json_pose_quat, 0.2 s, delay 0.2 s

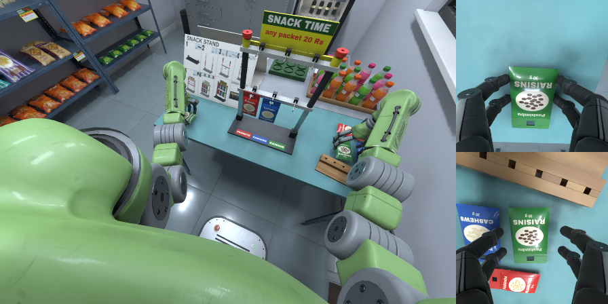R 670 -327 47, 0 0 -100, -14 99 0, 88, tips 19 -52 147, 18 52 147, -18 52 147, -18 -52 147. L 562 475 17, 0 0 -100, -100 0 0, 70, tips 18 45 147, 18 -41 146, -18 -42 146, -18 44 147. Base. Camera 97 28 642, 47 21 -86, 40 -92 0
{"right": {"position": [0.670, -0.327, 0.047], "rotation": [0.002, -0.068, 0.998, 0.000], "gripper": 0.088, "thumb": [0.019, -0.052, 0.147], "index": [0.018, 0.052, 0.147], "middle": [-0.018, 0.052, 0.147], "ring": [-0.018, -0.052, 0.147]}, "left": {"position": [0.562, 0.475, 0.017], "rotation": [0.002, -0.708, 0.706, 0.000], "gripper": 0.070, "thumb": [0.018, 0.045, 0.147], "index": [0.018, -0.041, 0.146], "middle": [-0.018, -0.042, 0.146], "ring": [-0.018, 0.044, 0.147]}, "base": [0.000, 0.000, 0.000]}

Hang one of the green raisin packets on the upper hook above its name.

{"right": {"position": [0.669, -0.326, 0.038], "rotation": [0.002, -0.066, 0.998, 0.000], "middle": [-0.018, 0.051, 0.147], "ring": [-0.018, -0.052, 0.146]}, "left": {"gripper": 0.055, "thumb": [0.018, 0.040, 0.147], "index": [0.018, -0.032, 0.146], "middle": [-0.018, -0.033, 0.146], "ring": [-0.018, 0.034, 0.146]}}
